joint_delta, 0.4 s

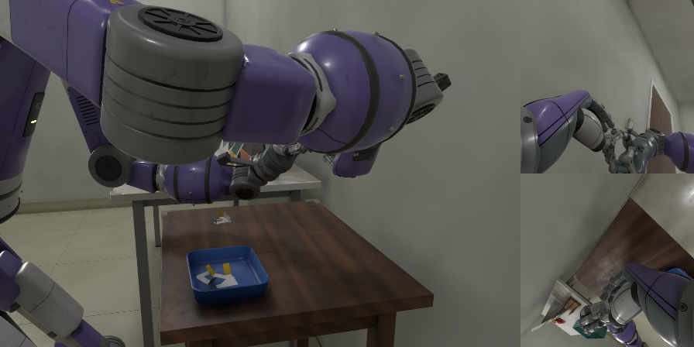R joints 78 46 -56 84 118 -68 102, 527 -81 228, -8 99 6, 6 7 -100, 14, tips 15 31 124, 24 61 125, 6 60 125, -11 43 56. L joints 34 4 -16 82 146 -49 -79, 502 -35 227, 19 -97 13, -62 -22 -75, 11, tips 14 -34 125, 24 -60 126, 6 -59 125, -10 -40 65. Torso joints 426. Base. Camera 256 -712 331, 21 95 -23, 98 -22 0

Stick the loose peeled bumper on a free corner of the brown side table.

R499504503496503495494486t501508497i499497499m500495498r500500500 L499516497507506501504499t500500500i500500500m500500500r500500500 B500500500
